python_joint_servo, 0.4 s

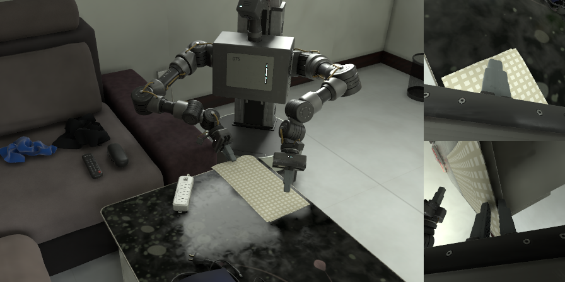R joints 72 29 -90 118 -22 -47 4, 551 19 2, 62 62 -47, -34 -33 -88, 14. L joints 107 27 -118 82 -46 -25 -28, 776 260 77, 76 7 -64, 14 -99 7, 0. Torso joints 211. Camera 2007 321 1026, -82 -22 -53, -26 97 0
right.servo_j([1.255, 0.499, -1.570, 2.066, -0.390, -0.828, 0.071])
right.gripper.move(0.014)
left.servo_j([1.873, 0.474, -2.067, 1.430, -0.801, -0.438, -0.488])
left.gripper.move(0.000)
torso.move(0.211)

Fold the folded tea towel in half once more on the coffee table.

right.servo_j([1.254, 0.499, -1.570, 2.064, -0.389, -0.826, 0.070])
right.gripper.move(0.000)
left.servo_j([1.871, 0.472, -2.068, 1.426, -0.800, -0.436, -0.490])
left.gripper.move(0.001)
